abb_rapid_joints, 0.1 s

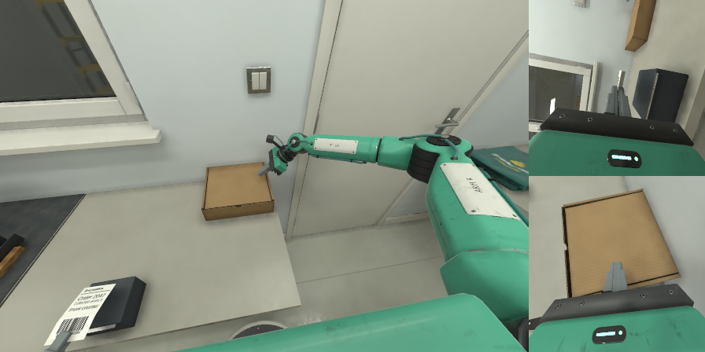R joints 87 36 -103 83 -56 41 -60, 693 -82 139, 13 68 -72, 99 -9 9, 0. L joints 22 102 -116 134 -111 -81 58, 232 395 147, 95 -30 -1, -1 -1 -100, 0. Torso joints 631. Base. Camera 136 -11 647, 72 -11 -68, -15 -99 0
T_ROB_R: MoveAbsJ [86.8,36.2,-103.1,82.5,-56.2,41.0,-59.7], vmax, fine, tool0;
T_ROB_R: g_MoveTo 0.0;
T_ROB_L: MoveAbsJ [21.7,102.0,-116.5,134.5,-111.2,-80.8,58.1], vmax, fine, tool0;
T_ROB_L: g_MoveTo 0.2;
Set_torso [631.0];
Set_base [0.0,0.0,0.0];

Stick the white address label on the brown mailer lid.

T_ROB_R: g_MoveTo 2.9;
T_ROB_L: MoveAbsJ [22.3,104.4,-113.9,135.8,-112.2,-77.7,60.4], vmax, fine, tool0;
T_ROB_L: g_MoveTo 1.1;
